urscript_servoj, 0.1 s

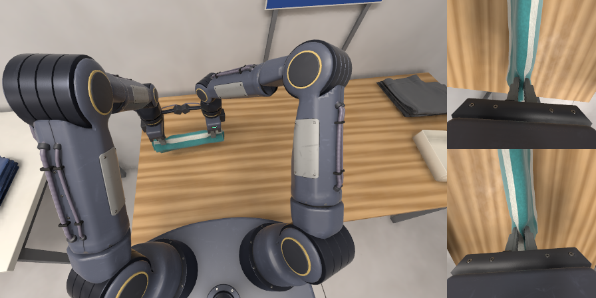R joints -14 51 12 86 -34 56 -48, 507 -33 153, 1 1 -100, 100 4 1, 12. L joints -30 46 -33 95 4 46 -85, 499 160 154, 0 0 -100, -100 -4 0, 11. Torso joints 579. Base. Head -8 58. Camera 42 -9 778, 52 -7 -85, -14 -99 0
servoj([-0.2357, 0.8960, 0.2093, 1.5011, -0.5989, 0.9751, -0.8391]) # right
rq_move(226) # right
servoj([-0.5199, 0.7951, -0.5704, 1.6581, 0.0671, 0.8033, -1.4890]) # left
rq_move(231) # left
set_torso([0.579])
set_base([0.000, 0.000, 0.0000])
set_head([-0.1392, 1.0120])

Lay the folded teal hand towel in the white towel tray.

servoj([-0.2164, 0.8242, 0.2149, 1.5490, -0.5833, 0.9999, -0.8498]) # right
rq_move(237) # right
servoj([-0.5775, 0.7630, -0.5759, 1.6658, 0.0536, 0.8442, -1.4509]) # left
rq_move(241) # left
set_base([0.000, 0.000, 0.0001])
